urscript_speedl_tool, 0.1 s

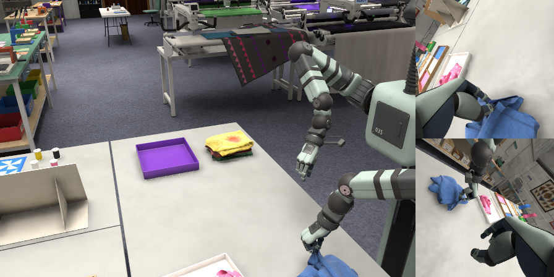R 335 685 1086, -5 100 -1, -63 -5 -77, 15, tips 13 20 104, 13 59 105, 6 36 62, -8 34 55. L 315 814 853, 24 97 -1, 97 -24 -2, 0, tips 14 -33 103, 15 -45 104, 6 -38 53, -8 -36 47. Base. Camera 893, -1 44 90, 100 3 0

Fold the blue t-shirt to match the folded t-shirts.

speedl(in_tool([0.000, 0.000, 0.000, 0.00, 0.00, 0.00]), a=5) # right
rq_move(207) # right
set_thumb([0.000, 0.000, 0.000]) # right
set_index([0.000, 0.000, 0.000]) # right
set_middle([0.000, 0.000, 0.000]) # right
set_ring([0.000, 0.000, 0.000]) # right
speedl(in_tool([0.010, 0.006, -0.041, 0.00, 0.00, 0.00]), a=5) # left
rq_move(255) # left
set_thumb([0.000, 0.000, 0.000]) # left
set_index([0.000, 0.000, 0.000]) # left
set_middle([0.000, 0.000, 0.000]) # left
set_ring([0.000, 0.000, 0.000]) # left
set_base([0.000, 0.000, 0.00])
